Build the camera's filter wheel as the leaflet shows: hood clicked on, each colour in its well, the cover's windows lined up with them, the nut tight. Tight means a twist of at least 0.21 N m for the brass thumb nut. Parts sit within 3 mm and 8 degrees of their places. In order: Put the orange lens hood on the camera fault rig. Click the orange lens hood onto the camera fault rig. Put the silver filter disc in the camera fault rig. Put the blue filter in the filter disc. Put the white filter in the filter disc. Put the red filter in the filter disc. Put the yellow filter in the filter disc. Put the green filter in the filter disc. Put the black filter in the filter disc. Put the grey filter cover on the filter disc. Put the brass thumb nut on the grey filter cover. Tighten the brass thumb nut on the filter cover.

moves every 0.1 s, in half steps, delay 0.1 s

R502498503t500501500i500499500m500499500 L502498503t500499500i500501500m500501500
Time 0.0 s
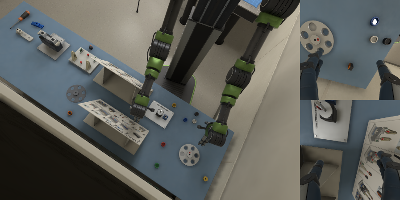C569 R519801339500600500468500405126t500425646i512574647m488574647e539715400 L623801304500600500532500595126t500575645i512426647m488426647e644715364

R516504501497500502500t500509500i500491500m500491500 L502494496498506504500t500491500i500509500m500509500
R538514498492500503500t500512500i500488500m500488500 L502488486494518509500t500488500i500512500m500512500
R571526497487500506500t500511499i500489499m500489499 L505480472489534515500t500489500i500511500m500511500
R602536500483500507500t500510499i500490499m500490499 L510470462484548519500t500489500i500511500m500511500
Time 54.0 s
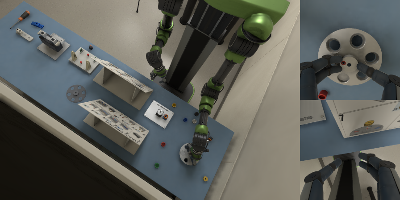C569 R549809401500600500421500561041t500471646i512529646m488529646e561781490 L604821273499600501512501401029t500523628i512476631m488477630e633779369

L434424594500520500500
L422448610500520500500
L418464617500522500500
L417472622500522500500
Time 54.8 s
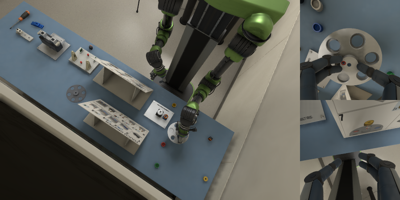C569 R549809402500600500421500561041t500471646i512529646m488529646e561781490 L580806306500600500489500401029t500523628i512476631m488477630e632784385

L416476620500522500500
L416478620502522501500
L417478619502520501500
L423482608502518501500
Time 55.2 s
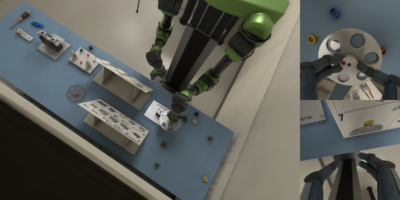C569 R549809402500600500421500561041t500471646i512529646m488529646e561781490 L566802326500600500477500403029t500523628i512476631m488477630e631784391

L434488596500516500500
L452498570500512500500
L470506546502508501500
L485508524
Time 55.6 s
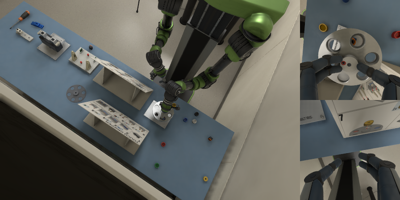C569 R549809402500600500421500561041t500471646i512529646m488529646e561781490 L556801339500600499470499405029t500523628i512476631m488477630e629784393

L494504510502502501500
L499500504
hold
L502498501
hold
Lt500488495i500513494
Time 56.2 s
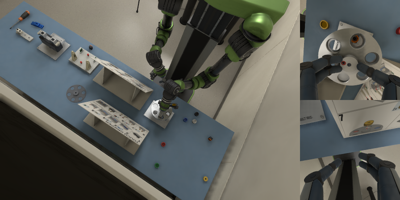C569 R549809402500600500421500561041t500471646i512529646m488529646e561781490 L554802342500600500468500405029t500523628i512476631m488477630e629784394

hold
hold
hold
L502502501504500498500
L502508501507500495500
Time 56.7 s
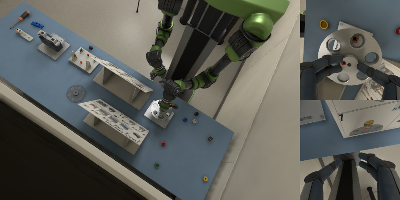C569 R549809402500600500421500561041t500471646i512529646m488529646e561781490 L554802342500600500468500405029t500523628i512476631m488477630e629784394

L502510501
L500510500
L502508501
L502506501
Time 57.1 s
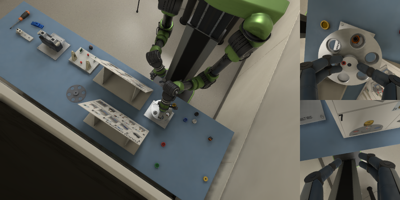C569 R549809402500600500421500561041t500471646i512529646m488529646e561781490 L554804342502600503468503405029t500523628i512477631m488477630e628784393

L502504501
L502504501
hold
hold
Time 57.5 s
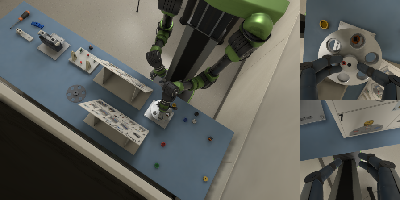C569 R549809402500600500421500561041t500471646i512529646m488529646e561781490 L554805342502600503468503405029t500523628i512477631m488477630e629784393

hold
hold
L502500501
L502504501
L502506501
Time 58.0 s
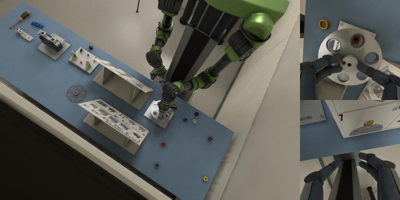C569 R549809402500600500421500561041t500471646i512529646m488529646e561781490 L554806342502600503468503405029t500523628i512477631m488477630e629784394

L502508501
L502508501
L502506501
L502504501
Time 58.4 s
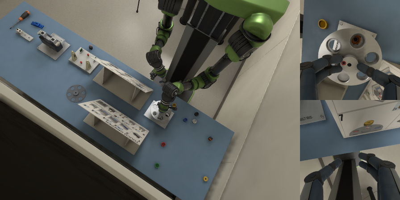C569 R549809402500600500421500561041t500471646i512529646m488529646e561781490 L554808342502600503468503405029t500523628i512477631m488477630e630784394

hold
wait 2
L502504501
L502512501
L502518501
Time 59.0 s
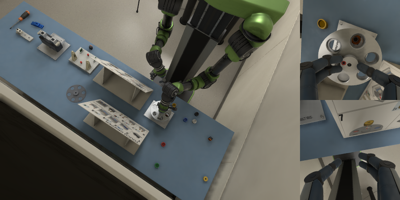C569 R549809402500600500421500561041t500471646i512529646m488529646e561781490 L554809342502600503468503405029t500523628i512477631m488477630e630784394

L502518501
L502518501
L502518501
L502518501
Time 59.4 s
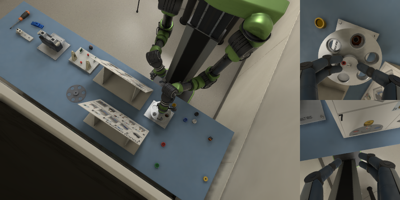C569 R549809402500600500421500561041t500471646i512529646m488529646e561781490 L554812342502600503468503405029t500523628i512477631m488477630e631785395

L502516501t500488495i500513493m500513493
L502512501
hold
hold
